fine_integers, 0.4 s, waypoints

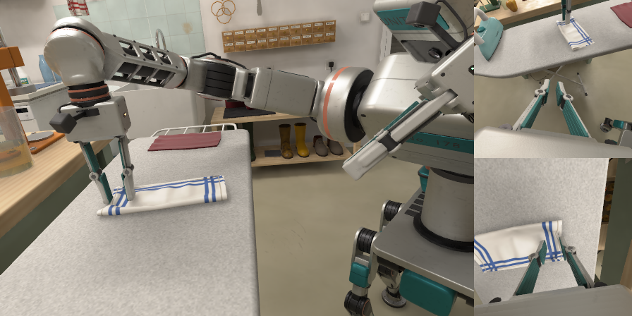R 793 -428 903, 1 1 -100, 79 -61 0, 32. L 601 -40 993, 49 -54 -69, -86 -41 -29, 17. Camera 958 119 1176, -61 -69 -40, -72 69 -10
79340,-42802,90330,-28119,-13887,-202,3237,60063,-3955,99271,22251,-16042,11552,1684

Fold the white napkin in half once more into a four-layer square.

79412,-42754,89196,-28142,-13834,-166,3239,60073,-4023,99235,22254,-16037,11545,1685
